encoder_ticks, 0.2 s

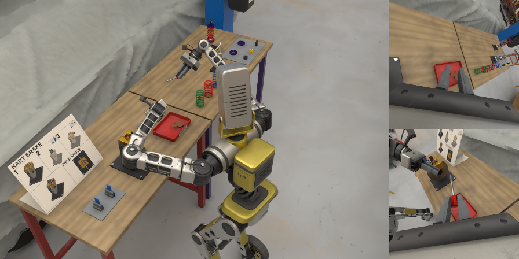R joints 83 32 -32 57 97 -101 132, 576 -199 342, 17 77 -61, 98 -22 0, 16. L joints 101 35 -89 105 -113 52 75, 548 17 259, 64 -47 -61, -26 -88 41, 19. Torso joints 377. Base. Camera -709 1066 1597, 50 -54 -68, -74 -67 -2
2998,2413,1685,2702,3154,903,3548,16,3198,2451,1034,3243,761,2645,2900,19,377,0,0,2048

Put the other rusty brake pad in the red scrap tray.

2998,2413,1685,2702,3154,903,3549,0,3235,2519,1043,3273,799,2714,2868,19,377,0,0,2048
